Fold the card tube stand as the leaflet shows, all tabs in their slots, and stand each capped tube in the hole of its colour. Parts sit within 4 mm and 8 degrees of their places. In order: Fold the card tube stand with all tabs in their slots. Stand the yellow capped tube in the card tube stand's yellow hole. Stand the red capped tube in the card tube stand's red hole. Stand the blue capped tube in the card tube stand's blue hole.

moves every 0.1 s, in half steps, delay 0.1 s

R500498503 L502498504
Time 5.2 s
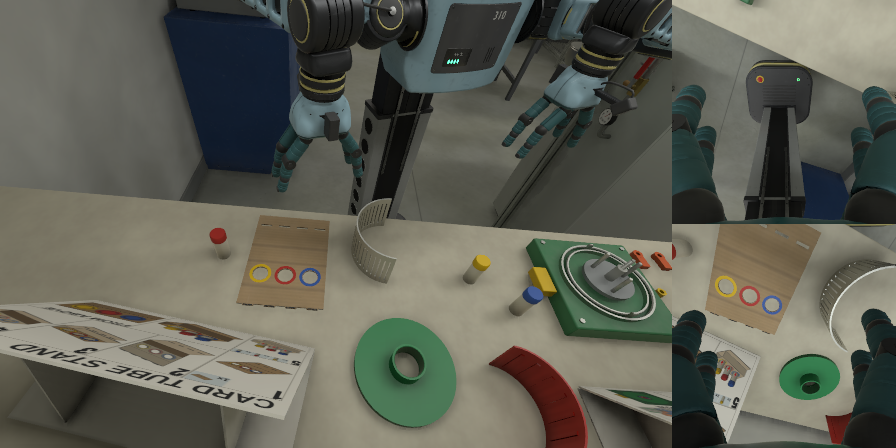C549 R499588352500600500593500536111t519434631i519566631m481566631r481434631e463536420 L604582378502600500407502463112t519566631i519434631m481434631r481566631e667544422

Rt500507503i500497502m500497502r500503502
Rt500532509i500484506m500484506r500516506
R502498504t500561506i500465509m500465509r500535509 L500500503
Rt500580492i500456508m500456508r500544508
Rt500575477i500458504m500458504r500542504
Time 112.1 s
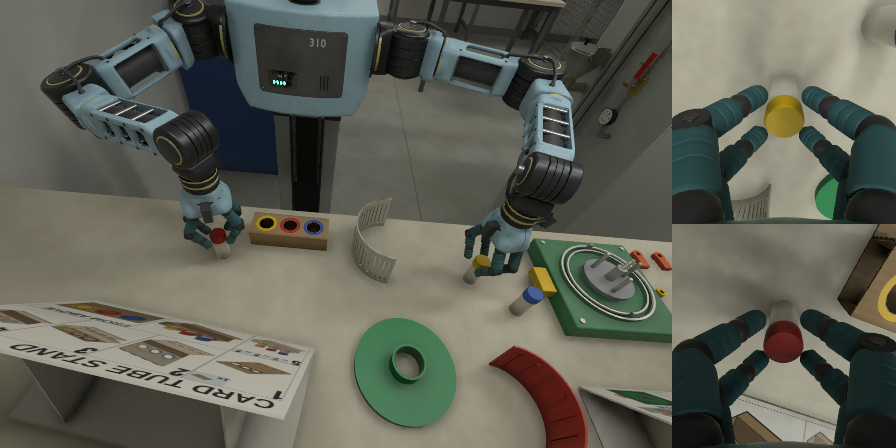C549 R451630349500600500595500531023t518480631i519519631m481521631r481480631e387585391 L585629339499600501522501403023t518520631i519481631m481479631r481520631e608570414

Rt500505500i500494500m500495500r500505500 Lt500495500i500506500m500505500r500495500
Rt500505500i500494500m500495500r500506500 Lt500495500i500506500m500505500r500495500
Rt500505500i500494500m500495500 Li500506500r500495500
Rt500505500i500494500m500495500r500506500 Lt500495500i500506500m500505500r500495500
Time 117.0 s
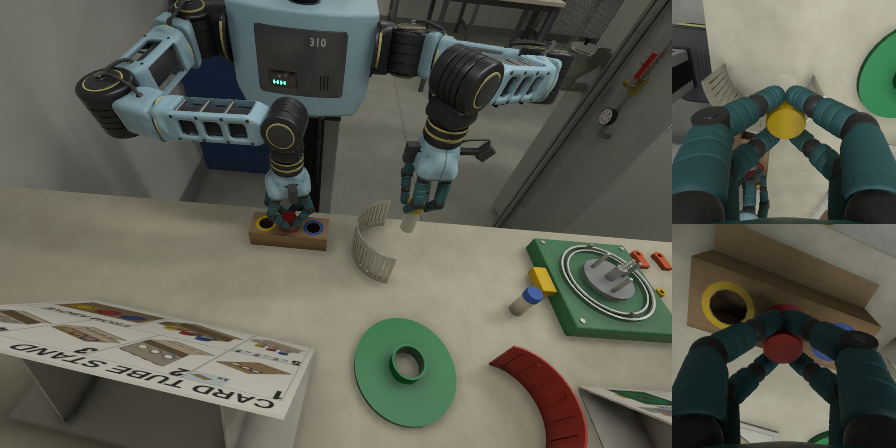C549 R485629363500600500595500531000t519492630i519507630m481511631r481489631e410580380 L544600349500600501507501400000t519509630i519493631m481490631r481511631e599561401

hold
hold
Rt499500500i500496498m500495498r500507497
Rt499478506i500519505m500517504r500484504
Rt499460505i500546503m500543503r500458502
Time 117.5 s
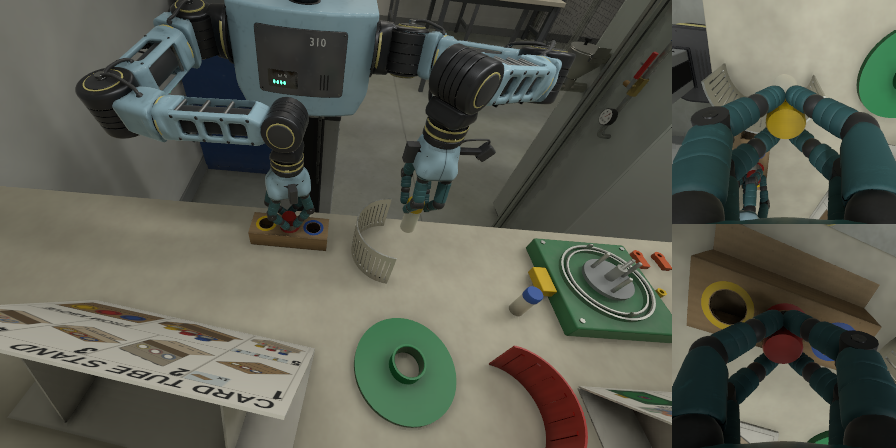C549 R485629363500600500595500531000t519492629i519507630m481511631r481489631e410580380 L544600349500600501507501400000t519509630i519493631m481490631r481511631e599561401

Rt500456502i500553501m500551500r500450499
Rt500462496i500544497m500541497r500459496
Ri500524496m500522496
hold
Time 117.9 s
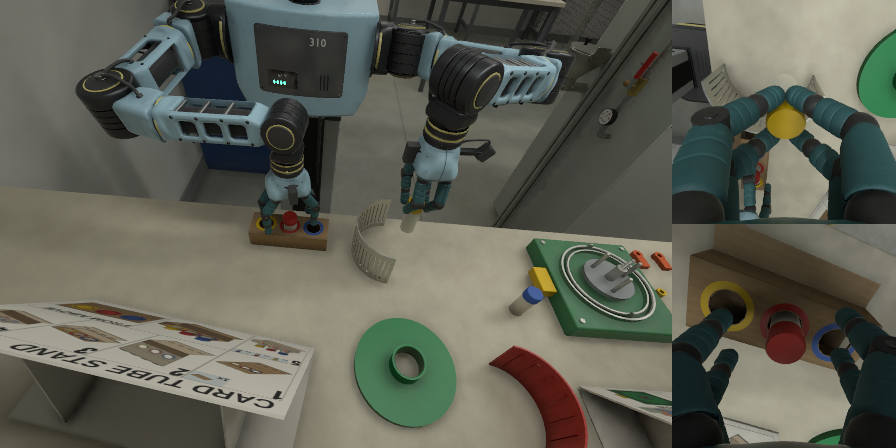C549 R485630362500600500595500531088t519449634i519553634m481554634r481446633e410580380 L544600349500600501507501400000t519509630i519493631m481490631r481511631e599561401

Rt500496499r500497499
Rr500499500
R499496502
R497478503
R496450502
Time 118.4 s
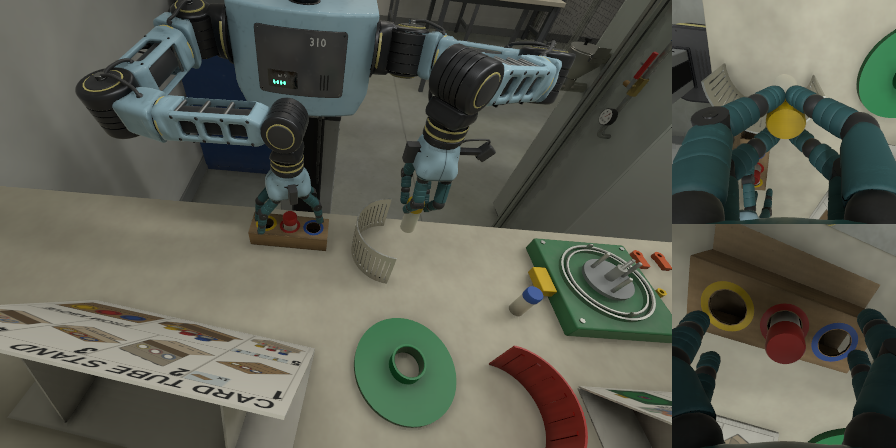C549 R485630363500600500595500531109t518437631i519563632m481563631r481437631e410580380 L544600349500600501507501400000t519509630i519493631m481490631r481511631e599561401

R491428505500496500500 L486498504
R482420506500486500500 L465500510500502500500
R463424510500476500500 L437500516
R437434516500466500500e444458513 L412502521500504500500
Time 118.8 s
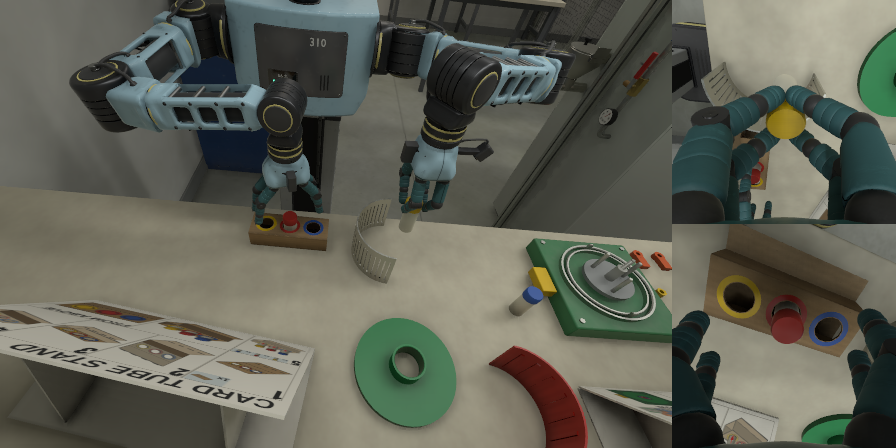C549 R485622363500600500595500532109t518437631i519563631m481563631r481437631e410576379 L544600349500600501507501400000t519509630i519493631m481490631r481511631e599561400

R416450519500460500500e423458527 L395502522500504500500e449484449
R402462520500456500500 L386502524500504500500
R398472522500454500500 L382500526500504500500
R399478525502454501500 L378500528500504500500t499496499i500510496m500508497r500489496
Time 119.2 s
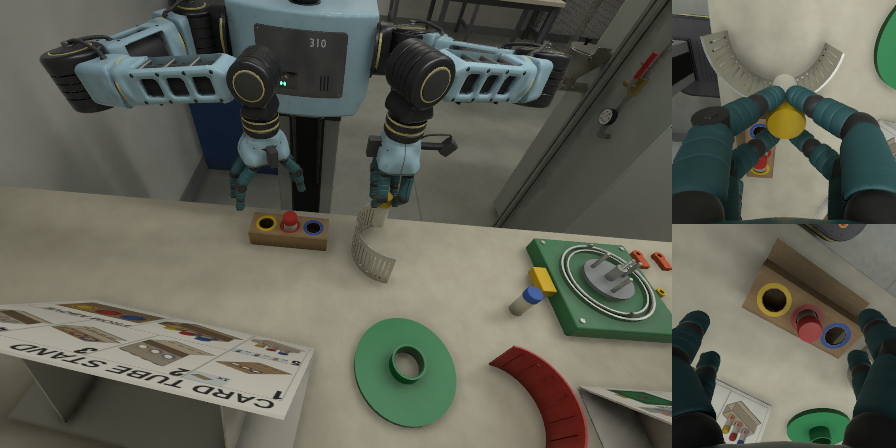C549 R473611365501600499586500551109t518437631i519563631m481563631r481437631e399570383 L528601352500600501505501400000t519509630i519493631m481490631r481511631e591559393

R396480528502454501500 L378500528500506500500t499495498i500511495m500509496r500488495
R392482530502454501500 L377504525500506503500
R388484531502454501500 L377510525500506503500t499494498i500511495m500510496r500487495
R387488533502454501500 L379516526500506503500
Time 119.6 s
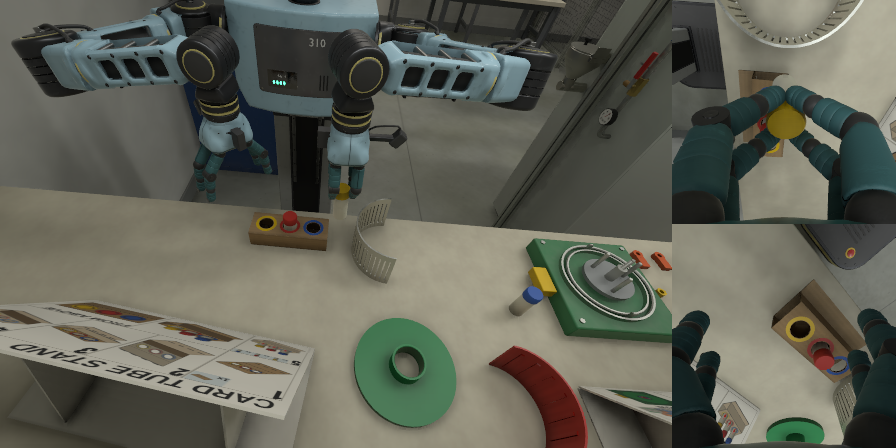C549 R457608369501600500570499571109t518437631i519563631m481563631r481437631e384569392 L509601356501600501502501400000t519508630i519493631m481490630r481511631e579557383

R385492534500454503500 L379522526499506502500
R382494535500454503500 L377528525499506502500
R392496532500458503500 L383534522
R412496528502466501500 L392544517499504502500
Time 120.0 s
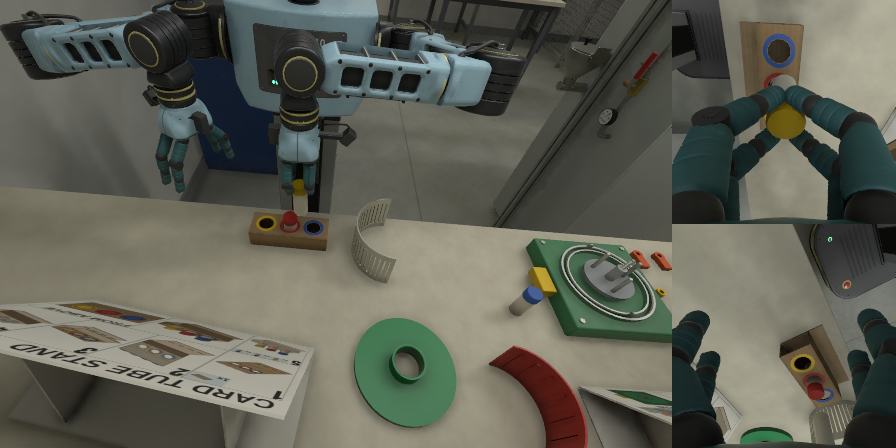C549 R438606374501600500550500587109t518437631i519563631m481563631r481437631e371570406 L489604360501600502499502400000t519508630i519493631m481490630r481511631e562556377

R438498521502476501500 L417550512499504502500
L447556508
R488498505 L473548504
hold
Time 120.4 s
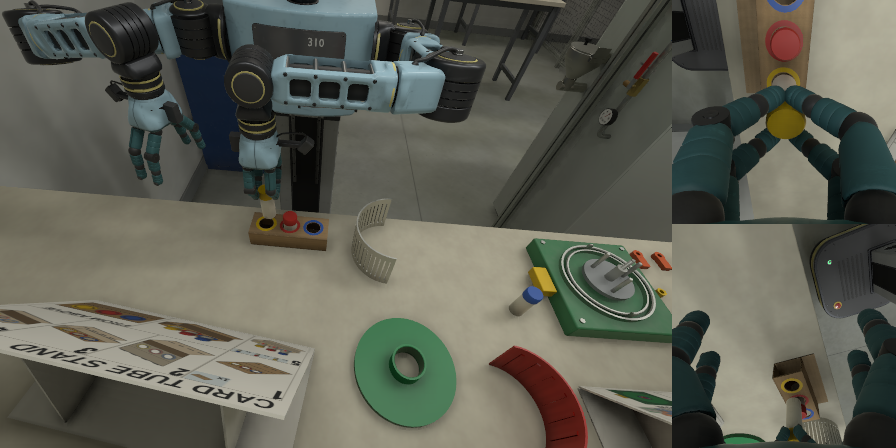C549 R426606378501600500535500593109t518437631i519563631m481563631r481437631e364570418 L473612362501600501496502400000t519508630i519493631m481490630r481511631e549559374

L499514502
L502504501t499496498i500510495m500508496r500489495
Lt499497498i500508496m500506497r500491496
hold
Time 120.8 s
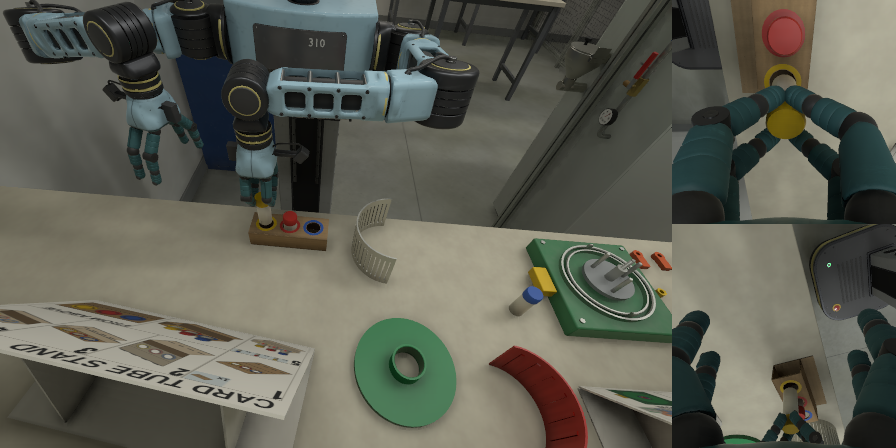C549 R425606378501600500535499594109t518437631i519563631m481563631r481437631e364570419 L472616362500600501496501400000t519508630i519493631m481490630r481511631e547561374

Lt499497499
hold
hold
R506498502 L506500502
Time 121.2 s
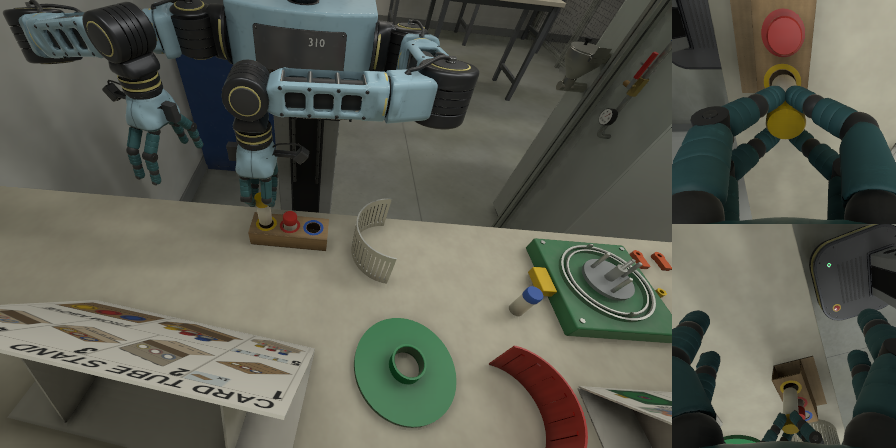C549 R425606378501600500535499594109t518437631i519563631m481563631r481437631e364570418 L472616362500600501496501400000t519508630i519493631m481490630r481511631e547561374

hold
hold
hold
L503498503
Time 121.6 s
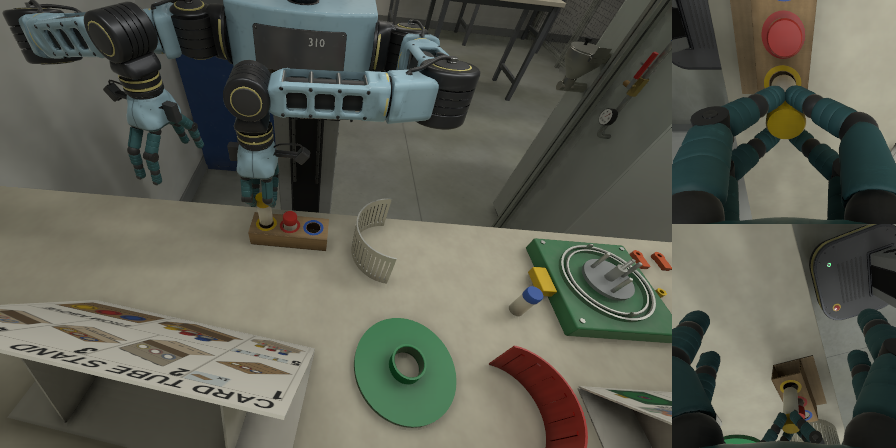C549 R426606378501600500535499594109t518437631i519563631m481563631r481437631e364570418 L472616362500600501496501400000t519508630i519493631m481490630r481511631e548561374

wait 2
L502502504
L501506506
L501508506
hold
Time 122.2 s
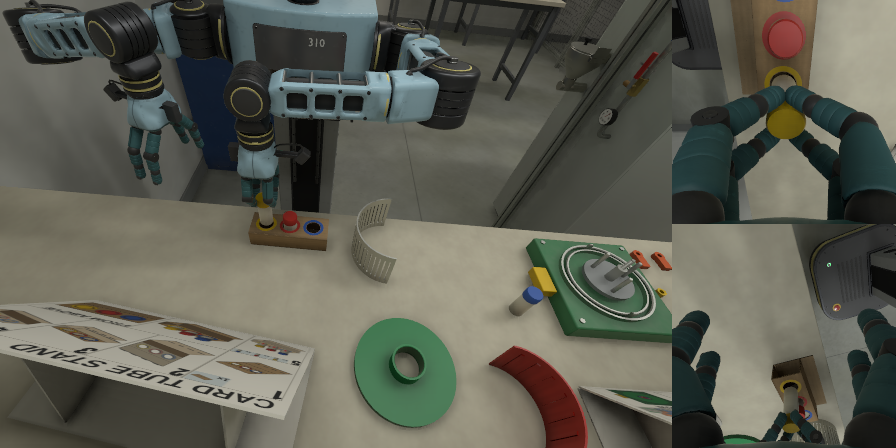C549 R426606378501600500535499594109t518437631i519563631m481563631r481437631e364570418 L473616362500600501496501400000t519508630i519493631m481490630r481511631e548561374

hold
hold
L502500501
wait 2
L502502501
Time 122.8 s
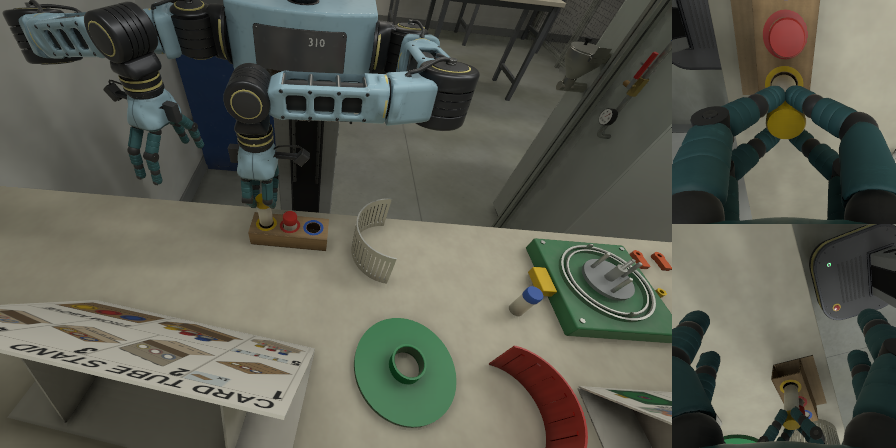C549 R426606378501600500535499594109t518437631i519563631m481563631r481437631e364570418 L472617362500600501496501400000t519508630i519493631m481490630r481511631e548562374

L502506501
L499512502e497500500
L499516502
L499524502
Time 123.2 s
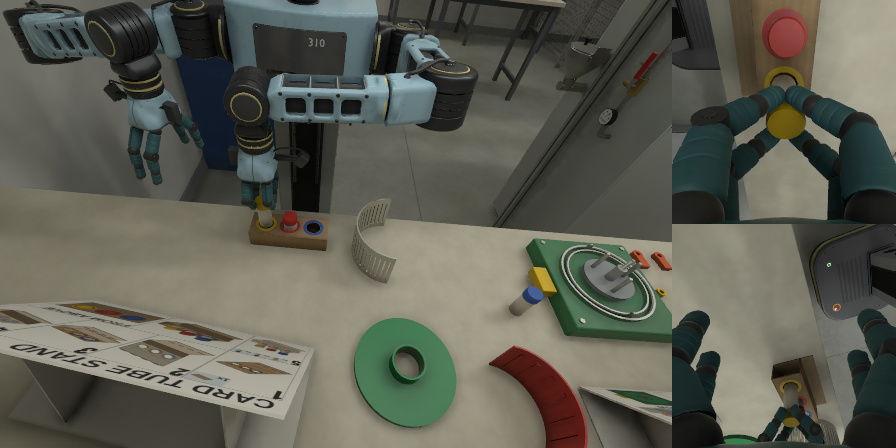C549 R426606378501600500535499594109t518437631i519563631m481563631r481437631e364570418 L472619362500600501496501400000t519508630i519493631m481490630r481511631e548562374

L500532503
L502540504
L505542504
L505534504
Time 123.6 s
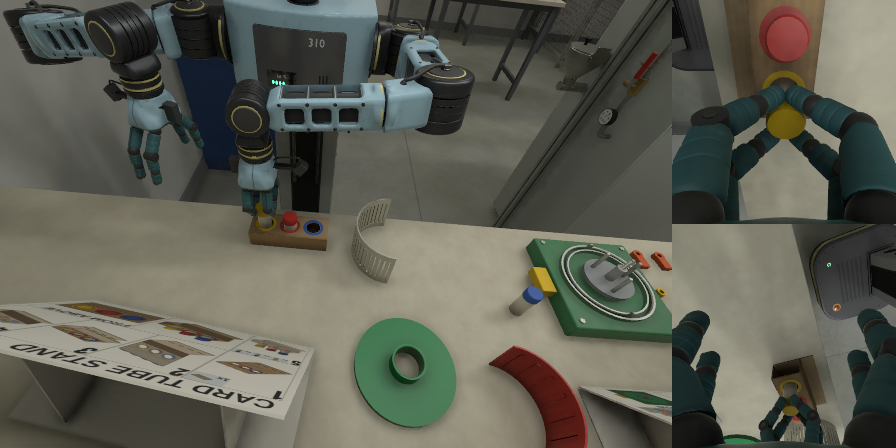C549 R426606378501600500535499594109t518437631i519563631m481563631r481437631e364570418 L472624362500600501496501400000t519508630i519493631m481490630r481511631e547564373

L504526501
L504514501
hold
hold
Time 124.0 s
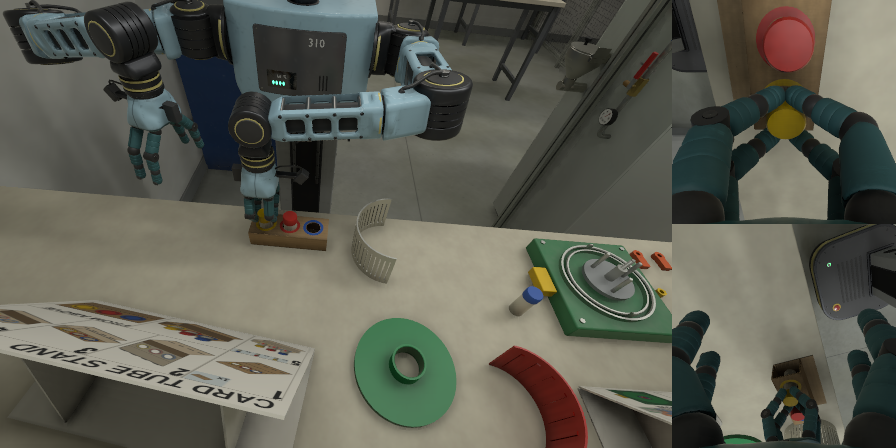C549 R426606378501600500535499594109t518437631i519563631m481563631r481437631e364570418 L472628362500600501496501400000t519508630i519493631m481490630r481511631e547566373

hold
Li500508497m500506498
L502500501t499503500i500501499m500500499r500498498
L502502501t499514501i500487501m500489501r500510500
Lt500520501i500478500m500481501r500518500
Lt500521501i500476500m500480501r500519500
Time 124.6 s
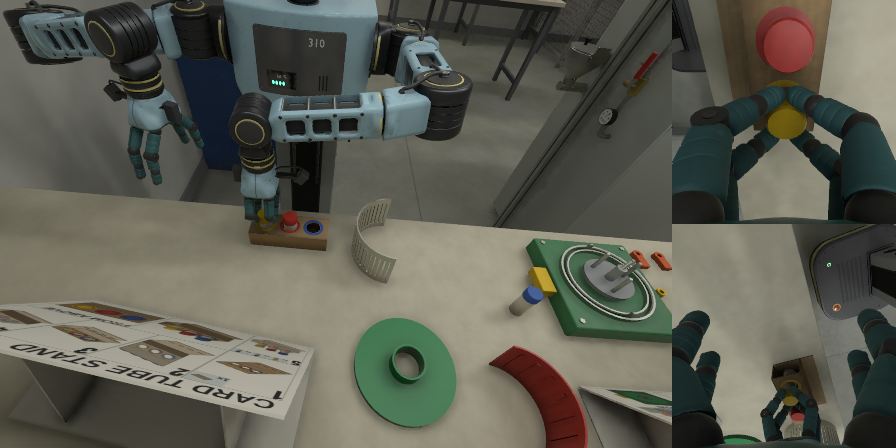C549 R426606378501600500535499594109t518437631i519563631m481563631r481437631e364570418 L472629362500600501496501400003t519511630i519492631m481488630r481513631e547566373

Lt500512500i500484499m500487500
Lt500505500i500493500r500506500
Li500498500
Lt500499500
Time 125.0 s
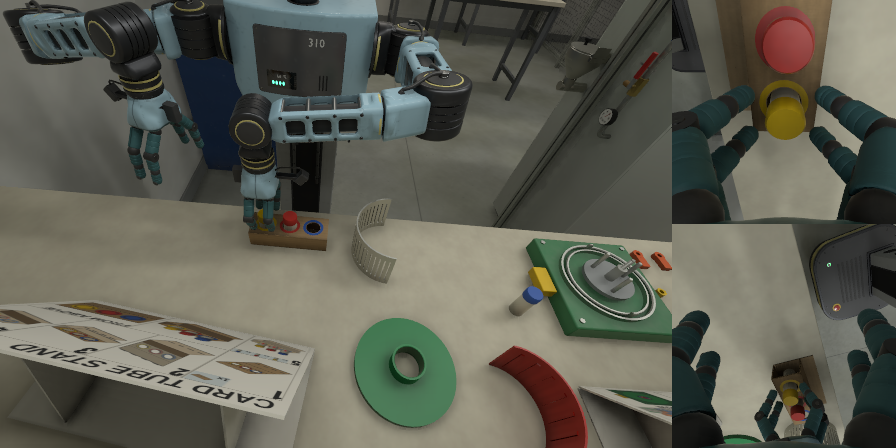C549 R426606378501600500535499594109t518437631i519563631m481563631r481437631e364570418 L472629362500600501496501400045t519531631i519470631m481470631r481530631e547566373

L503496503
L504490501
L503468500
L508446499
L528428497500498500500
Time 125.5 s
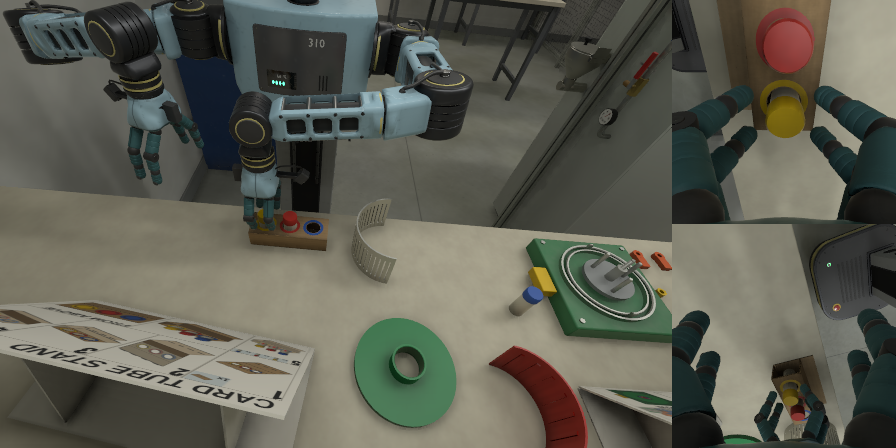C549 R426606378501600500535499594109t518437631i519563631m481563631r481437631e364570418 L472628362500600501496501400044t519530631i519470631m481470631r481530631e547565373

L556428495500496500500
L586442488500494500500
L606460479500492500500
L620476472501492498500
